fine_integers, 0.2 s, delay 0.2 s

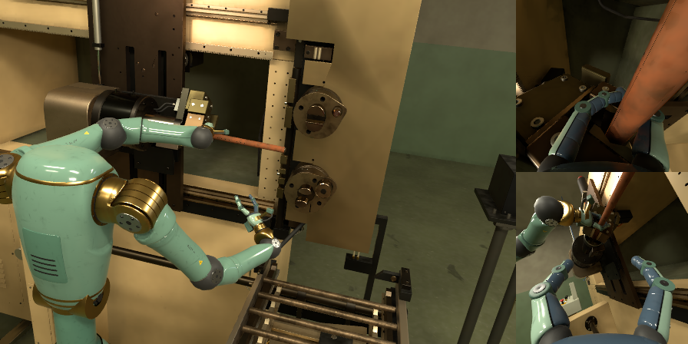R 446 -292 1169, 45 64 61, 89 -37 -27, 60, tips 0 -36 96, 0 36 96. L 579 -134 1331, 98 16 -11, -10 -7 -99, 0, tips 0 19 96, 0 15 88. Camera -715 -600 1754, 90 21 -38, 26 -96 8
44551,-29246,116871,-9929,-3088,-16881,6019,0,-3553,9620,0,3556,9632,57881,-13356,133084,-14090,11368,-10816,0,0,1950,9577,0,1532,8792

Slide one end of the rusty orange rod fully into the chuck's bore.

44488,-29145,116930,-9932,-3089,-16883,5965,0,-3497,9610,0,3603,9644,57856,-13064,133322,-14141,11466,-10785,6776,0,4525,9569,0,-4026,9746
